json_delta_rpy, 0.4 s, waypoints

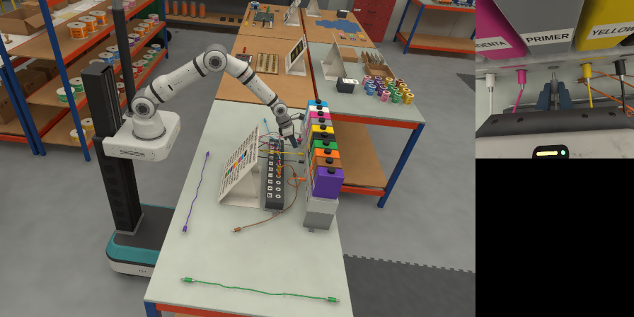R 790 67 139, 49 0 -87, 0 -100 0, 13. Base. Camera 599 -1275 1066, -5 78 -62, 99 12 7

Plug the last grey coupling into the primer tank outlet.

{"arm": {"position": {"x": 0.4, "y": -0.3, "z": -1.7}, "rotation": {"roll": 0.1, "pitch": -0.9, "yaw": -0.1}, "grip": 0.00}, "base": {"forward": 0.1, "left": 0.0, "turn_left": 0.0}}
